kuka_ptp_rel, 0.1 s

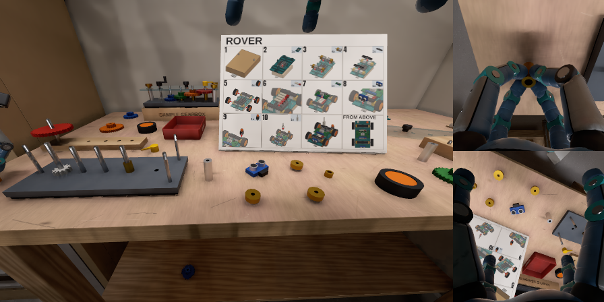R joints 93 17 -48 96 93 -115 8, 354 18 247, 0 0 -100, 0 100 0, 126, tips 0 -73 123, 72 0 123, 0 72 123, -72 0 123. L joints 20 121 -56 126 -81 45 -5, 245 527 32, 0 0 -100, 92 -39 0, 9, tips 0 11 123, 11 0 123, 0 -11 123, -12 0 123. Torso joints 406. Base. Head 19 29. Camera 163 30 204, 83 29 -48, 33 -94 0

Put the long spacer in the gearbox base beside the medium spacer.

R: PTP_REL {A1 -0.01, A2 0.02, A3 0.01, A4 0.05, A5 0.01, A6 0.00, A7 0.02}
L: PTP_REL {A1 0.34, A2 0.82, A3 0.12, A4 0.25, A5 1.00, A6 0.22, A7 -0.61}
L: GRIP(0.0)
L: SET_thumb({thumb_x 0.0, thumb_y -1.2, thumb_z -0.3})
